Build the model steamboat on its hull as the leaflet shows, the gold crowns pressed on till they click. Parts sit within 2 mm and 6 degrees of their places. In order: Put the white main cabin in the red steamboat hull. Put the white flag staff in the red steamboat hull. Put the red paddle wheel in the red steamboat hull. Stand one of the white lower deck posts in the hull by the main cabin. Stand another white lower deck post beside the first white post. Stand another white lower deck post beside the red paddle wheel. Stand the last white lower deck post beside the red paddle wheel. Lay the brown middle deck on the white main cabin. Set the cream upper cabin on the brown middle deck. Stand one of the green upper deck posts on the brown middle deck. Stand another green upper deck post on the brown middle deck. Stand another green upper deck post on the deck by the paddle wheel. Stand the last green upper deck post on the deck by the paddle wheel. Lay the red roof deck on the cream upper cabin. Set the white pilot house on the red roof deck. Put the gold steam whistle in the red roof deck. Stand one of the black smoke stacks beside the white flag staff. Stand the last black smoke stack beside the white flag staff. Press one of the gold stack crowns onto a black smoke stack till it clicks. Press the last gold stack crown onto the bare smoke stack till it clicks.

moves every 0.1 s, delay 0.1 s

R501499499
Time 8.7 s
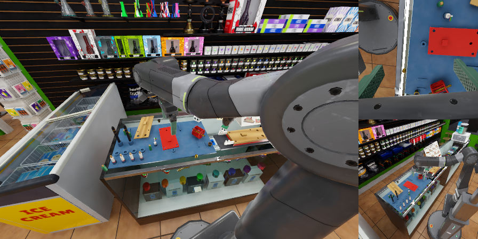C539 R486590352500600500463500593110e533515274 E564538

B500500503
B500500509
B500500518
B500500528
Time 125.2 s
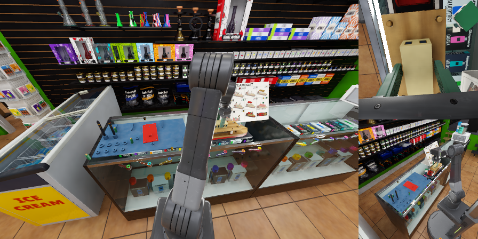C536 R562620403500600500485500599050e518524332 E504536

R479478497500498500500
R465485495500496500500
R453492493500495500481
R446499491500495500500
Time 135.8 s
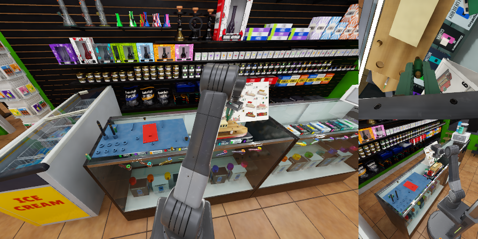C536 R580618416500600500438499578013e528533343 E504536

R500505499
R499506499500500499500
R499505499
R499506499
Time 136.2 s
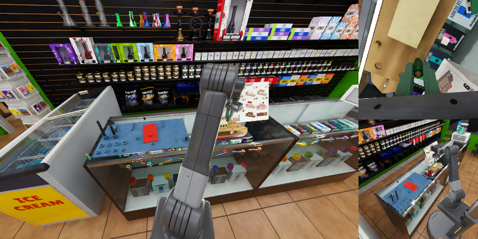C536 R580620416501600500438500578013e528533344 E504536

R499508499
hold
hold
R499500499
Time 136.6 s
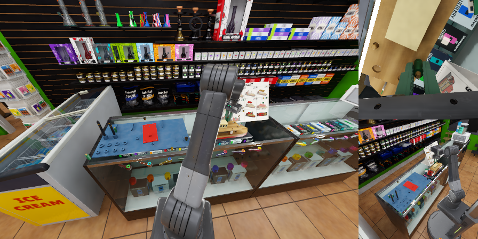C536 R580623416501600500438500578013e528534344 E504536

hold
R499500499500500500515
R499500499500500500509
hold
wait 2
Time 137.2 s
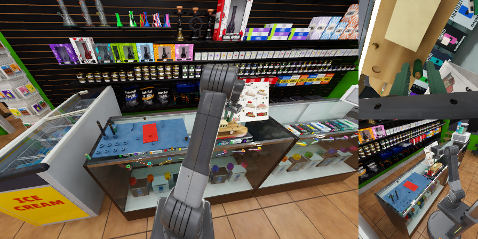C536 R580623416501600500438500578022e528534345 E504536

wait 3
R500488499
R499478499
R494476499
R487481499
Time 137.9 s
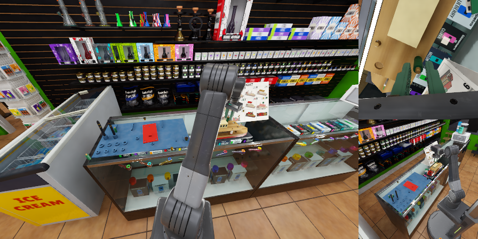C536 R580618416501600500438500578022e527533343 E504536

R474487499
R461494498499500501508
R450499498498500502500
R444501498
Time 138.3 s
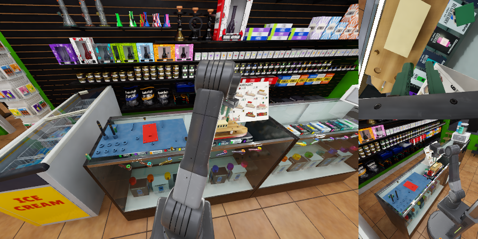C536 R570613416500600500438500578022e522529340 E504536

R442501498499500502500
R442501497499500502500
R442502497498500502500
R442501498498500502500
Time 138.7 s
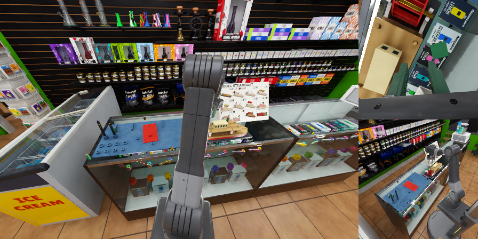C536 R546614415498600498438501578030e512525336 E504536

R443501498499500503500
R443502498499500503500
R443501498499500502500
R442502498499500502500
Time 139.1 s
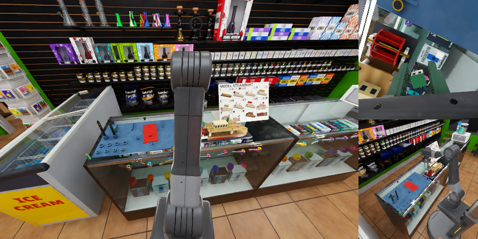C536 R522615415495600496438500578030e504523333 E504536

R442502498499500503500
R443502497498500503500
R444501497
R443501498499500502500
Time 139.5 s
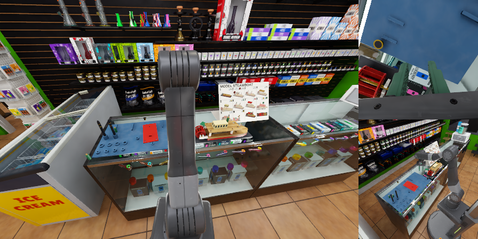C536 R497616414492599493438501578030e496523332 E504536

R443501498499500503500
R443502498499500503500
R444501498499500502500
R443501497498500502500
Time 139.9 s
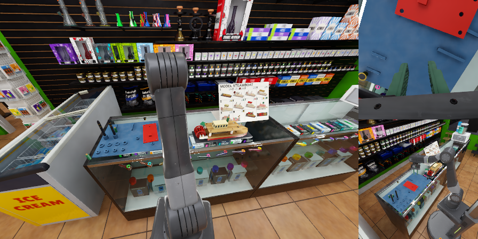C536 R473617414490599492438500578030e488524333 E504536

R443502497498500503500
R444502498
R444501498499500502500
R444501497499500503500
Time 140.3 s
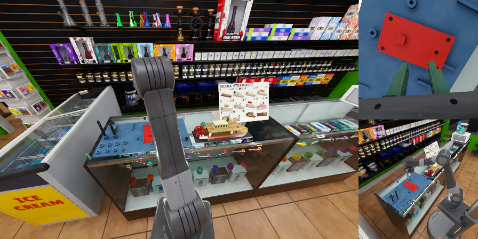C536 R448618414488599489438501578030e478527336 E504536

R444502498499500503500
R444501498499500502500
R444501497499500502500
R444501497499500503500
